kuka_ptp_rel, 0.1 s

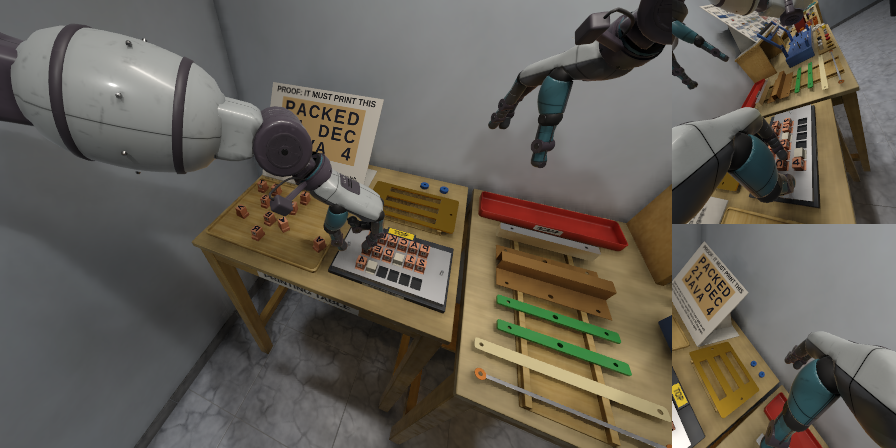R joints 87 65 -28 119 -115 94 -142, 685 -369 254, 0 0 -100, 100 0 0, 119, tips 21 -14 152, 30 130 154, 6 130 154. L joints 142 35 -117 119 105 -32 -16, 583 -59 83, 2 -1 -100, -3 100 -1, 14, tips 21 -34 153, 23 -83 155, 9 -54 93. Torso joints 341. Base. Head -3 46. Camera 243 -4 491, 70 -3 -72, -5 -100 0

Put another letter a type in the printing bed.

L: PTP_REL {A1 -1.98, A2 0.05, A3 2.36, A4 -1.65, A5 3.30, A6 -3.73, A7 -6.96}
L: GRIP(14.6)
